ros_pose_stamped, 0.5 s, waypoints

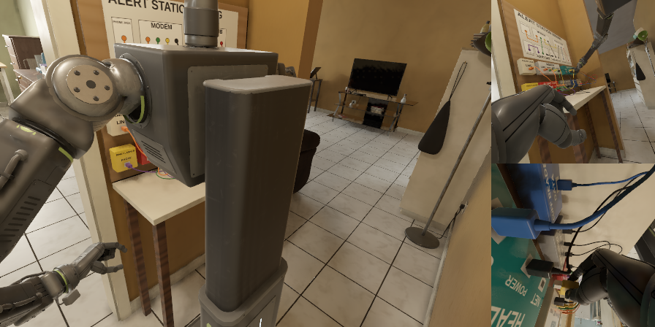R 523 -449 1051, 59 80 8, -19 24 -95, 2, tips 7 29 105, 13 48 106, 6 37 56, -8 35 50, -18 34 45. L 192 165 831, -9 -77 -63, -55 57 -61, 17, tips 12 -19 104, 13 -60 106, 6 -37 62, -8 -34 55, -18 -33 50. Base. Camera -369 335 1386, 59 -68 -44, -73 -68 7
right_pose: {position: {x: 0.5231, y: -0.4487, z: 1.0511}, orientation: {x: -0.604, y: 0.306, z: -0.123, w: 0.726}}
right_gripper: {position: 0.0015}
right_thumb: {thumb_x: 0.0068, thumb_y: 0.0285, thumb_z: 0.1045}
right_index: {index_x: 0.0132, index_y: 0.0484, index_z: 0.1060}
right_middle: {middle_x: 0.0056, middle_y: 0.0368, middle_z: 0.0556}
right_ring: {ring_x: -0.0080, ring_y: 0.0352, ring_z: 0.0500}
right_little: {little_x: -0.0176, little_y: 0.0339, little_z: 0.0448}
left_pose: {position: {x: 0.1918, y: 0.1655, z: 0.8313}, orientation: {x: 0.240, y: -0.871, z: 0.397, w: 0.161}}
left_gripper: {position: 0.0165}
left_thumb: {thumb_x: 0.0120, thumb_y: -0.0193, thumb_z: 0.1043}
left_index: {index_x: 0.0131, index_y: -0.0602, index_z: 0.1055}
left_middle: {middle_x: 0.0057, middle_y: -0.0366, middle_z: 0.0624}
left_ring: {ring_x: -0.0082, ring_y: -0.0339, ring_z: 0.0554}
left_little: {little_x: -0.0180, little_y: -0.0325, little_z: 0.0501}
base: {forward: 0.0000, left: 0.0000, turn_left: 0.000}

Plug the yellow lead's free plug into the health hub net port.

right_pose: {position: {x: 0.5382, y: -0.4374, z: 1.0510}, orientation: {x: -0.604, y: 0.306, z: -0.123, w: 0.726}}
right_gripper: {position: 0.0000}
right_thumb: {thumb_x: 0.0101, thumb_y: 0.0377, thumb_z: 0.1026}
right_index: {index_x: 0.0143, index_y: 0.0402, index_z: 0.1033}
right_middle: {middle_x: 0.0056, middle_y: 0.0369, middle_z: 0.0550}
right_ring: {ring_x: -0.0081, ring_y: 0.0352, ring_z: 0.0502}
right_little: {little_x: -0.0178, little_y: 0.0344, little_z: 0.0444}
left_pose: {position: {x: 0.1919, y: 0.1655, z: 0.8313}, orientation: {x: 0.240, y: -0.871, z: 0.397, w: 0.162}}
left_gripper: {position: 0.0167}
left_thumb: {thumb_x: 0.0117, thumb_y: -0.0191, thumb_z: 0.1043}
left_index: {index_x: 0.0130, index_y: -0.0604, index_z: 0.1053}
left_middle: {middle_x: 0.0057, middle_y: -0.0367, middle_z: 0.0626}
left_ring: {ring_x: -0.0082, ring_y: -0.0340, ring_z: 0.0554}
left_little: {little_x: -0.0180, little_y: -0.0331, little_z: 0.0495}
base: {forward: 0.0000, left: -0.0001, turn_left: 0.000}
